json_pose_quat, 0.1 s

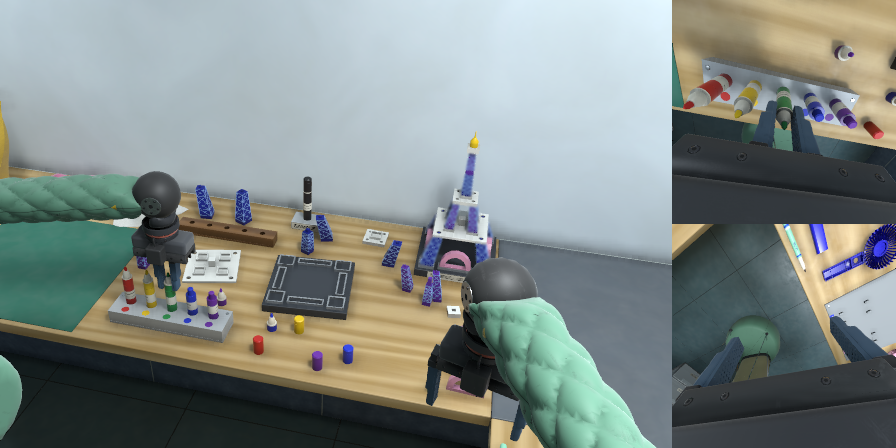R 538 -441 1048, 0 0 -100, 0 -100 0, 110. L 676 233 901, 0 0 -100, 27 -96 0, 19. Base. Camera -110 -560 1767, 74 39 -55, 48 -87 3
{"right": {"position": [0.538, -0.441, 1.048], "rotation": [0.001, -1.000, 0.000, 0.002], "gripper": 0.110}, "left": {"position": [0.676, 0.233, 0.901], "rotation": [0.001, 0.991, 0.138, 0.001], "gripper": 0.019}, "base": [0.000, 0.000, 0.000]}

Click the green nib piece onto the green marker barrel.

{"right": {"position": [0.537, -0.442, 1.049], "rotation": [0.001, -1.000, 0.000, 0.001]}, "left": {"position": [0.674, 0.233, 0.904], "gripper": 0.000}}
